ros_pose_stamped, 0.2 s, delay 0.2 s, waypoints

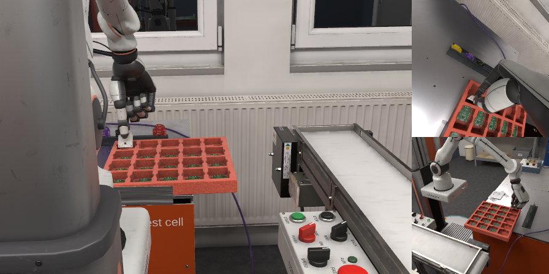R 686 -10 809, -39 0 -92, 92 -11 -38, 0, tips 22 54 177, 24 73 178, 9 62 98, -14 58 87, -31 57 79. Base. Camera -534 -179 1190, 95 -3 -31, -4 -100 -2
pose: {position: {x: 0.6862, y: -0.0104, z: 0.8095}, orientation: {x: -0.729, y: -0.656, z: 0.148, w: 0.131}}
gripper: {position: 0.0000}
thumb: {thumb_x: 0.0215, thumb_y: 0.0538, thumb_z: 0.1767}
index: {index_x: 0.0241, index_y: 0.0727, index_z: 0.1782}
middle: {middle_x: 0.0090, middle_y: 0.0620, middle_z: 0.0977}
ring: {ring_x: -0.0140, ring_y: 0.0576, ring_z: 0.0867}
little: {little_x: -0.0308, little_y: 0.0570, little_z: 0.0786}
base: {forward: 0.0000, left: 0.0000, turn_left: 0.000}

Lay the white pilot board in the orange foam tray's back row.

pose: {position: {x: 0.6797, y: -0.0108, z: 0.7909}, orientation: {x: -0.729, y: -0.656, z: 0.147, w: 0.130}}
thumb: {thumb_x: 0.0217, thumb_y: 0.0580, thumb_z: 0.1757}
index: {index_x: 0.0240, index_y: 0.0686, index_z: 0.1769}
middle: {middle_x: 0.0090, middle_y: 0.0620, middle_z: 0.0981}
ring: {ring_x: -0.0141, ring_y: 0.0578, ring_z: 0.0864}
little: {little_x: -0.0298, little_y: 0.0570, little_z: 0.0776}
base: {forward: -0.0002, left: 0.0001, turn_left: 0.000}
